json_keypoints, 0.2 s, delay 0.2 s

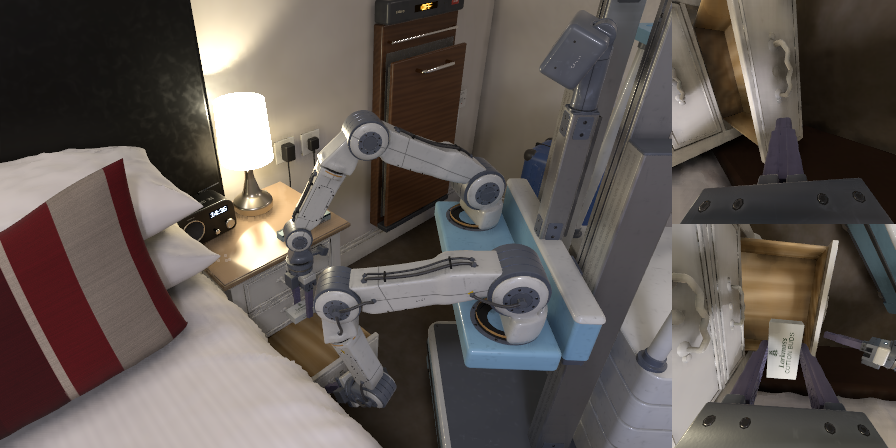R 722 -66 257, 0 0 -100, -70 71 0, 43. L 645 53 76, 51 -51 -69, -48 50 -72, 0. Camera 551 867 1155, 7 -83 -55, -100 -7 -2
{"right": {"points": [721.1, -65.7, 376.7, 743.8, -88.3, 256.8, 699.4, -43.5, 256.5]}, "left": {"points": [583.4, 114.1, 159.2, 640.3, 58.3, 68.9, 649.9, 48.4, 83.3]}}

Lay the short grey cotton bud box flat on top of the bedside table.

{"right": {"points": [753.3, -60.5, 494.1, 773.1, -80.4, 374.1, 734.0, -40.8, 374.0]}, "left": {"points": [583.4, 114.3, 159.3, 640.3, 58.6, 68.9, 649.9, 48.6, 83.4]}}
